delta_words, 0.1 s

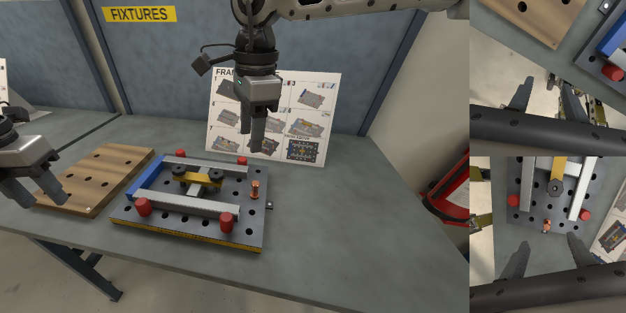R 32 185 310, 0 100 0, -22 0 97, 60. L -354 261 214, 0 100 0, 99 0 12, 46. Base. Head -6 37. Camera 393, 0 61 80, 100 0 0

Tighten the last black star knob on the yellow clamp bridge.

done
